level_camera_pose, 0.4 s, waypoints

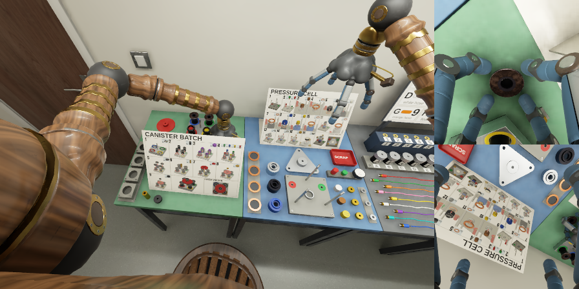R 423 479 538, 0 100 0, -95 0 31, 195, tips 0 -110 179, 109 0 179, 0 109 179, -109 0 179. L 29 841 562, 0 100 0, 10 0 -99, 64, tips 0 41 179, 42 0 179, 0 -42 179, -42 0 179. Base. Camera 1714, 0 82 57, 100 0 0
R606620385500600500405500531195t500500500i500500500m500500500r500500500 L507710390500600500510500401064t500500500i500500500m500500500r500500500 B500500500

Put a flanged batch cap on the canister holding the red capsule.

R606620384 L507711390500600500510500401063t500498500i498500500m500501500r501500500
